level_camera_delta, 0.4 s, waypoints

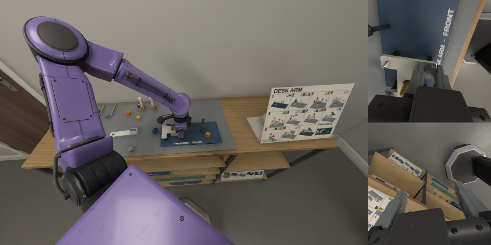R 468 313 21, 0 100 0, -64 0 -77, 94. L -16 533 351, 0 100 0, 4 0 -100, 23. Base. Head 34 52. Camera 615, 0 78 62, 100 0 0

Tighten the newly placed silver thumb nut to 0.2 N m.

R500500500500500500500 L499499501500624500477
